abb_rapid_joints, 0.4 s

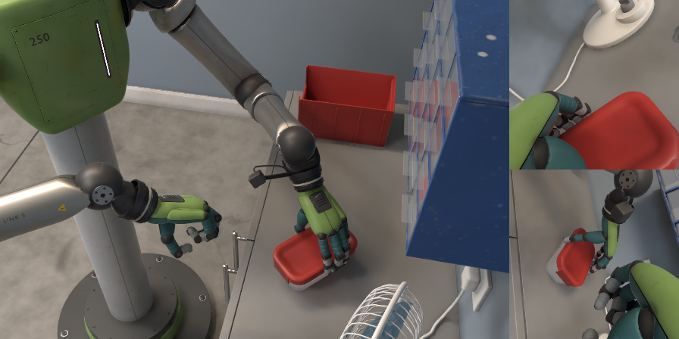R joints 78 41 -86 115 60 -45 -6, 519 -19 1008, 43 3 -90, 15 98 10, 12, tips 17 28 107, 18 66 108, 6 44 74, -10 40 66, -21 39 59. L joints 27 27 -25 99 27 -73 19, 599 199 886, 4 -5 -100, -98 18 -5, 94, tips 16 7 124, 21 -102 125, 4 -101 125, -13 -101 122, -28 -96 107. Camera 998 -317 1781, -52 46 -72, 66 75 0
T_ROB_R: MoveAbsJ [77.9,41.2,-86.2,115.1,59.8,-44.8,-6.5], vmax, fine, tool0;
T_ROB_R: g_MoveTo 11.8;
T_ROB_R: Set_thumb [17.3,28.0,106.8];
T_ROB_R: Set_index [17.7,66.0,107.6];
T_ROB_R: Set_middle [6.3,43.6,73.9];
T_ROB_R: Set_ring [-10.2,40.1,66.1];
T_ROB_R: Set_little [-21.1,39.0,59.4];
T_ROB_L: MoveAbsJ [27.1,27.5,-24.9,99.4,26.9,-72.8,18.6], vmax, fine, tool0;
T_ROB_L: g_MoveTo 93.9;
T_ROB_L: Set_thumb [16.0,7.3,124.4];
T_ROB_L: Set_index [21.0,-102.2,124.9];
T_ROB_L: Set_middle [3.9,-101.0,125.5];
T_ROB_L: Set_ring [-12.9,-100.8,121.7];
T_ROB_L: Set_little [-27.6,-95.5,106.8];

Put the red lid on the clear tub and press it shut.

T_ROB_R: g_MoveTo 12.0;
T_ROB_R: Set_thumb [17.3,28.1,106.7];
T_ROB_R: Set_index [17.7,65.9,107.5];
T_ROB_R: Set_middle [6.3,43.7,74.0];
T_ROB_R: Set_ring [-10.3,40.0,66.1];
T_ROB_R: Set_little [-21.3,39.8,58.5];
T_ROB_L: MoveAbsJ [27.2,27.5,-24.9,99.4,26.9,-73.1,18.6], vmax, fine, tool0;
T_ROB_L: g_MoveTo 78.8;
T_ROB_L: Set_thumb [15.9,-23.6,127.4];
T_ROB_L: Set_index [20.2,-83.6,127.9];
T_ROB_L: Set_middle [4.6,-91.0,126.0];
T_ROB_L: Set_ring [-12.8,-96.8,122.7];
T_ROB_L: Set_little [-27.6,-95.4,106.9];
